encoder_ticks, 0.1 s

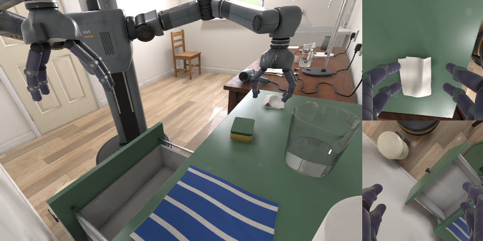R joints 107 15 -90 77 106 -98 -27, 677 38 1009, 0 0 -100, 0 100 0, 151, tips 22 -87 176, 22 87 176, -22 87 176, -22 -87 176. L joints -31 105 20 80 105 -80 46, 560 702 847, 1 0 -100, -63 -77 0, 86, tips 22 53 176, 22 -52 176, -22 -52 176, -22 52 176. Torso joints 492. Camera 1178 256 1160, -85 10 -52, 16 98 -8
3270,2214,1024,2924,3249,933,1746,151,22,-87,176,22,87,176,-22,87,176,-22,-87,176,1692,3245,2273,2959,3243,1138,2572,86,22,53,176,22,-52,176,-22,-52,176,-22,52,176,492

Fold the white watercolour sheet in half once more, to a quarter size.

3270,2215,1024,2926,3249,934,1747,151,22,-87,176,22,87,176,-22,87,176,-22,-87,176,1709,3235,2269,2958,3235,1125,2556,89,22,53,176,22,-54,176,-22,-54,176,-22,53,176,492
